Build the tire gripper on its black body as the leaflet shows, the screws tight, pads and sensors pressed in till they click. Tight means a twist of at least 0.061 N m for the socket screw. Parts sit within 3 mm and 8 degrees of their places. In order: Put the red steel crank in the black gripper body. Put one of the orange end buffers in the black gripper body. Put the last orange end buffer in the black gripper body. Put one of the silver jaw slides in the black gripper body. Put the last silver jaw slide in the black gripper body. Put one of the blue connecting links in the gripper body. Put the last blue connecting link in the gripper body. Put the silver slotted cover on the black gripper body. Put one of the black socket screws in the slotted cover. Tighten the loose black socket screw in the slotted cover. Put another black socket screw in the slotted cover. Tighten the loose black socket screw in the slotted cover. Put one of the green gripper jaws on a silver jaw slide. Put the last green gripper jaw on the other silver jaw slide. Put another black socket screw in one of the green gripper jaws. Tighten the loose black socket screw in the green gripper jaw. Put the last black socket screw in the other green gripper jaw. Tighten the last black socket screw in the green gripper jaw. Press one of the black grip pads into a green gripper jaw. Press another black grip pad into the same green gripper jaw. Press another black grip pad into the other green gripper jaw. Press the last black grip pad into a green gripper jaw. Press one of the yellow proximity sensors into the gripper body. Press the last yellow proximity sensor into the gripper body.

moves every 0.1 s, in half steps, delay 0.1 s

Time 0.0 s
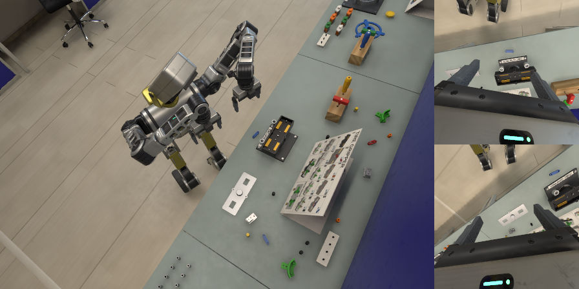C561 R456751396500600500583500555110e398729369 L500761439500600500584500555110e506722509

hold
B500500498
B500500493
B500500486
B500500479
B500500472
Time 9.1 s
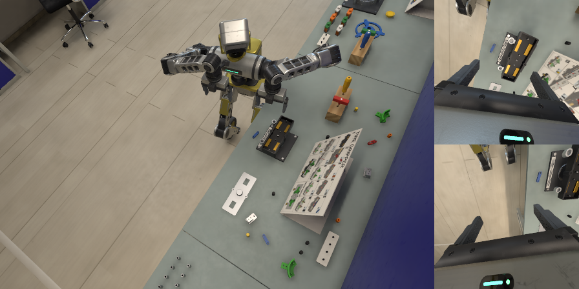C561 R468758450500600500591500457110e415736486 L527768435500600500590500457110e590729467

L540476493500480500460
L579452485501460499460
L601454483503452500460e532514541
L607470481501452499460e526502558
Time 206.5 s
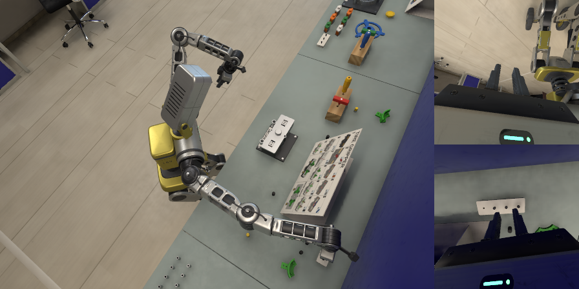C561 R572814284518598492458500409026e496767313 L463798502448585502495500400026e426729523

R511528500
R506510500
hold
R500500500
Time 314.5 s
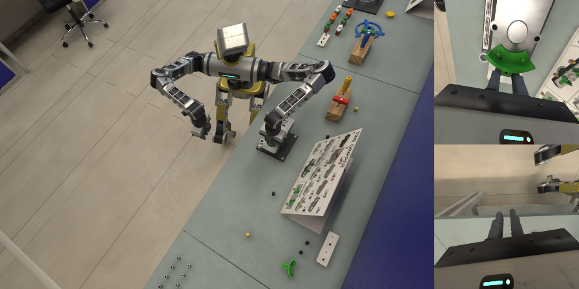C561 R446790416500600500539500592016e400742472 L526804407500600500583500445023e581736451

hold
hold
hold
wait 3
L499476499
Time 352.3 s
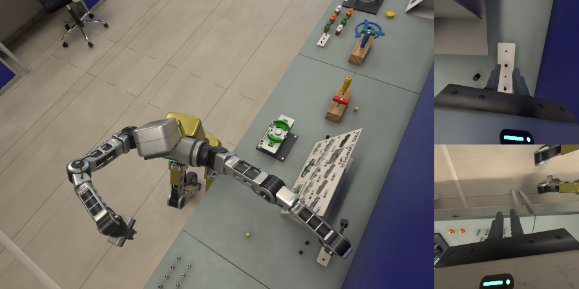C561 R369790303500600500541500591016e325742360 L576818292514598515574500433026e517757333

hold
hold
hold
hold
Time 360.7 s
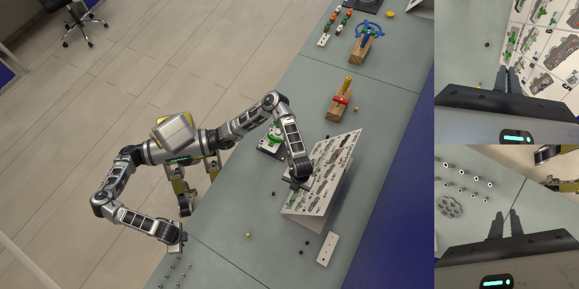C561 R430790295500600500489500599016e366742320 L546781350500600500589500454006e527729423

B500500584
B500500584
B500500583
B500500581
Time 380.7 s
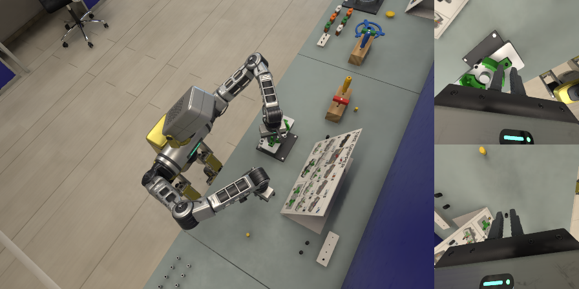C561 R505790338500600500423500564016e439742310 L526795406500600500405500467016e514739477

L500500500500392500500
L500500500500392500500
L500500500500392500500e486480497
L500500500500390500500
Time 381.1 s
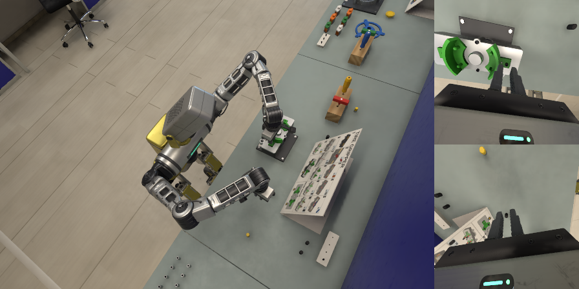C561 R505790338500600500423500564016e439742310 L526795406500600500457500410016e511735476

L500500500500390500500
L500500500500392500500e483476494
L500500500500392500500
L500500500500392500500e486480494
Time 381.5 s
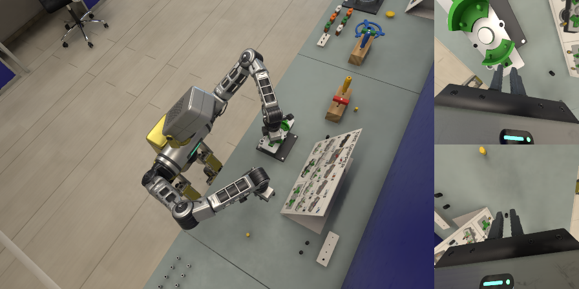C561 R505790338500600500423500564016e439742310 L525795406500600500536500407016e507730475

L500500500500392500500e494492497
L500500500500392500500
L500500500500398500500e485482492
L500498500500436500500
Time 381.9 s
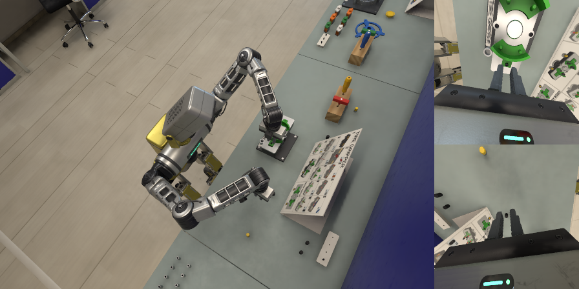C561 R505790338500600500423500564016e439742310 L526795406500600500592500460016e505726474

L501504501500476500500
L500524500
L499542499
L500536500
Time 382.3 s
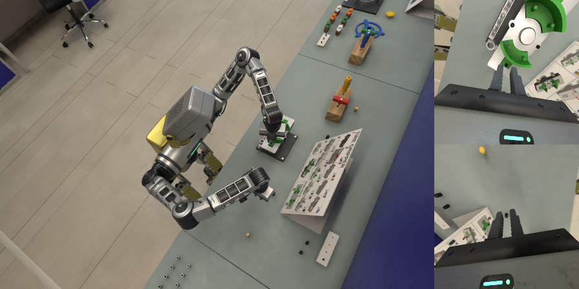C561 R505790338500600500423500564016e439742310 L525798406500600500598500479016e505727473

L501518501
L500504500
hold
L500500500500500500484
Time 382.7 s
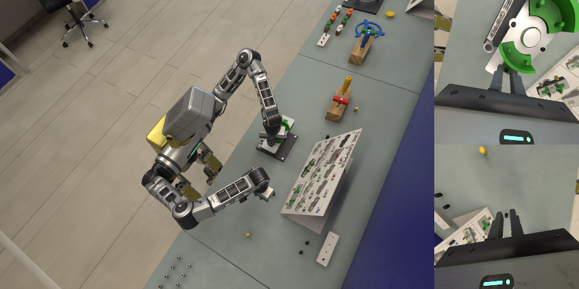C561 R505790338500600500423500564016e439742310 L526802406500600500598500479016e506727473

hold
hold
hold
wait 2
L500500500500544500500
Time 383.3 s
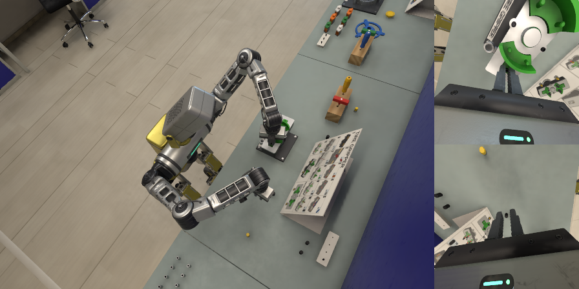C561 R505790338500600500423500564016e439742310 L526802406500600500598500479007e506727473

L500500500500590500500
L500500500500608500500e523532514
L500500500500608500500
L500500500500608500500
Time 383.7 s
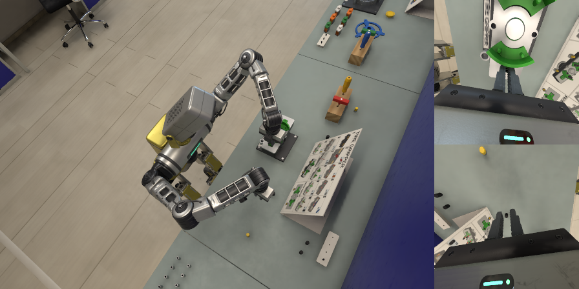C561 R505790338500600500423500564016e439742310 L526802406500600500567500426007e510733475

L500500500500608500500
L501500499500608500500e517528506
L501500499500608500500
L500500500500608500500
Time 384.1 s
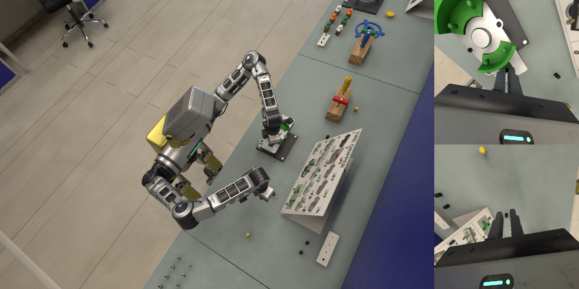C561 R505790338500600500423500564016e438742310 L526802406500600500494500400007e513738476

L500500500500608500500
L500500500500610500500e513522505
L499500499500610500500
L500500500500608500500
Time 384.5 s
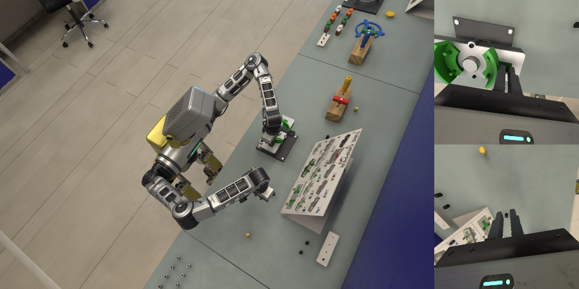C561 R505790338500600500423500564016e438742310 L526802406500600500424500435007e515742477

L500500500500608500500
L500500500500608500500e510520505
L500500500500608500500
L500500500500608500500
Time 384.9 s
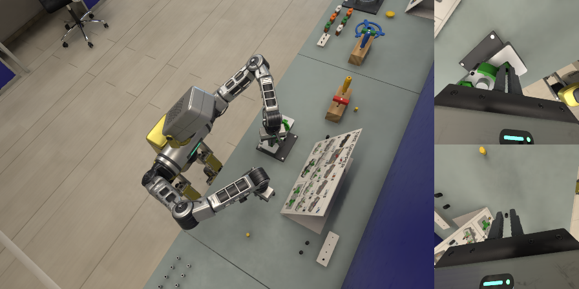C561 R505790338500600500423500564016e439742310 L526802406500600500400500510007e517745477

L500502500500610500500e507516502
L500502500500610500500
L500502500500600500500
L500502500500564500500
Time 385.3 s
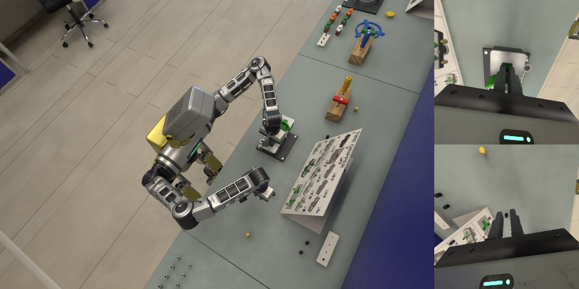C561 R505790338500600500423500564016e439742310 L526802406500600500438500578007e518748478

hold
hold
hold
L500502500500500500514
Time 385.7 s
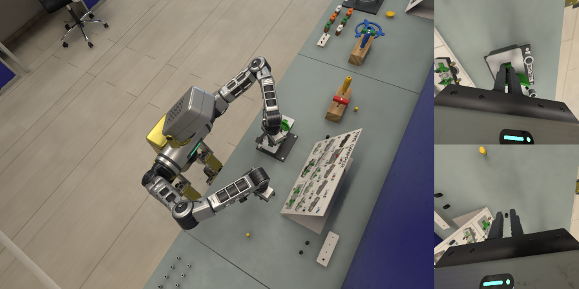C561 R505790338500600500423500564016e439742310 L526802406500600500453500589007e518748478

L500502500500500500509
hold
hold
L499484499
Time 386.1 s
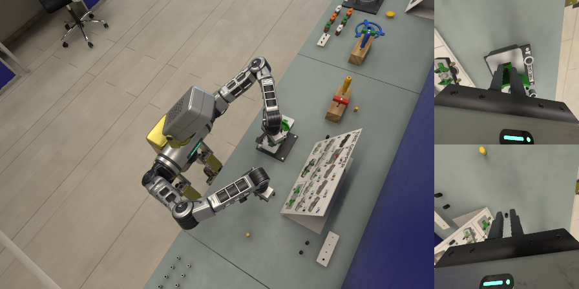C561 R505790338500600500423500564016e439742310 L526802406500600500454500589016e518748478

L500458500e497492497
L500454500500476500500
L500476500500434500500
L500496500500402500500
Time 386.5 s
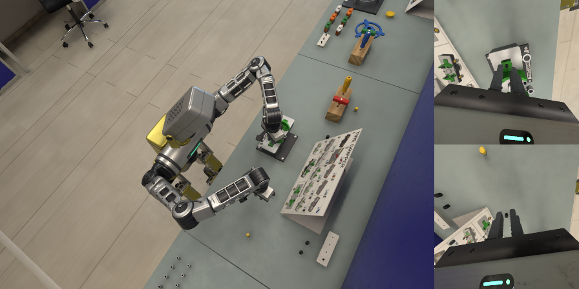C561 R505790338500600500423500564016e439742310 L526795406500600500442500582016e517745477

L500500500500392500500e494488500
L500500500500392500500
L500500500499392501500
L500500500500392500500e490486501
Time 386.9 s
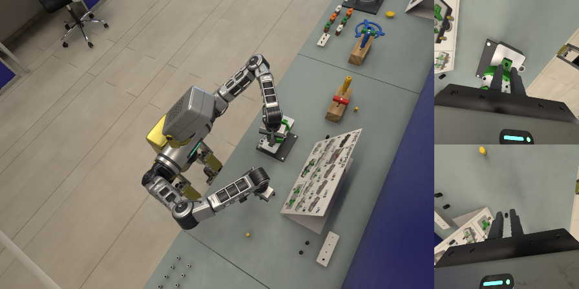C561 R505790338500600500423500564016e439742310 L526795406500600500401500517016e515742477

L500500500500390500500
L500500500500390500500
L500500500500392500500e490482498
L500500500500392500500
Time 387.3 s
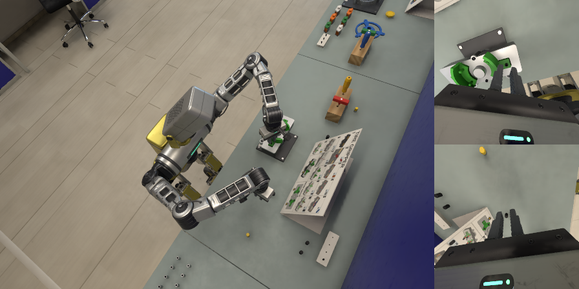C561 R505790338500600500423500564016e439742310 L526795406500600500420500441016e513738477

L500500500500392500500
L500500500500392500500e487480495
L500500500500392500500
L500500500500392500500
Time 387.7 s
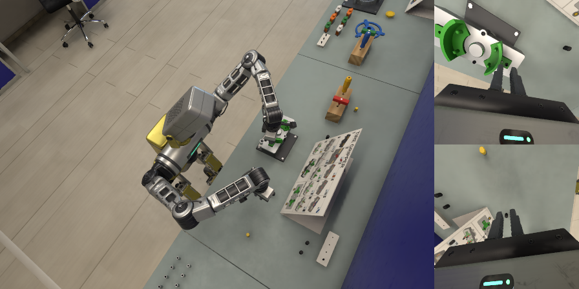C561 R505790338500600500423500564016e439742310 L526795406500600500487500401016e510734476

L500500500500392500500e483476494
L500500500500390500500
L500500500500390500500e486484494
L500498500500392500500e494492497
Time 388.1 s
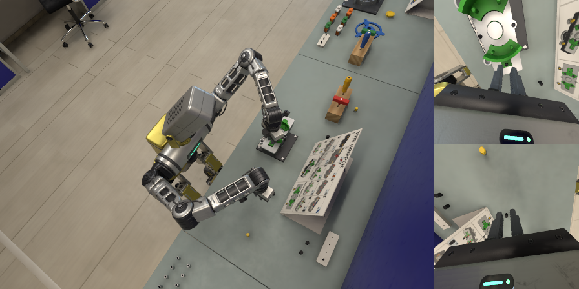C561 R505790338500600500423500564016e439742310 L526795406500600500562500422016e506729475

L500500500500392500500
L500500500500416500500
L500500500500458500500
L500512500e504506502
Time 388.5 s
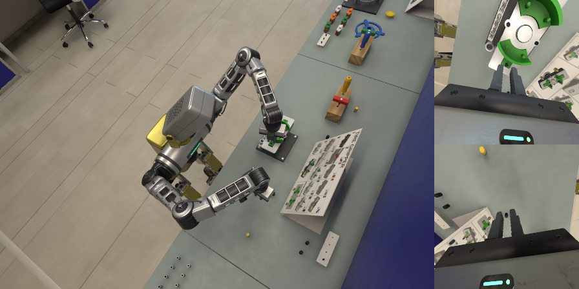C561 R505790338500600500423500564016e439742310 L525795406500600500597500477016e504726473

L500534500
L500542500
L500528500
hold
